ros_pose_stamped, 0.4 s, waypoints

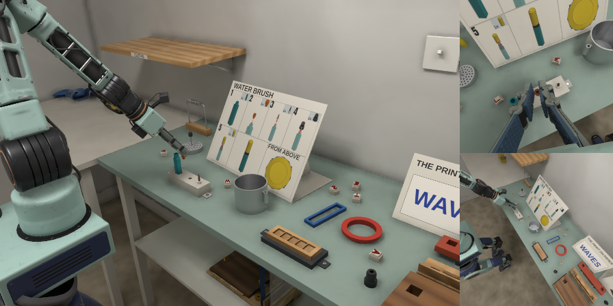R 470 116 140, 58 -16 -80, -25 -97 1, 12. Base. Camera -188 -777 638, 63 65 -43, 70 -72 -7
pose: {position: {x: 0.4704, y: 0.1160, z: 0.1398}, orientation: {x: 0.941, y: -0.117, z: 0.315, w: 0.044}}
gripper: {position: 0.0121}
base: {forward: 0.0000, left: 0.0000, turn_left: 0.000}

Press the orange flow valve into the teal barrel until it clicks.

pose: {position: {x: 0.4687, y: 0.1176, z: 0.1475}, orientation: {x: 0.941, y: -0.118, z: 0.315, w: 0.044}}
gripper: {position: 0.0098}
base: {forward: 0.0002, left: 0.0000, turn_left: 0.000}
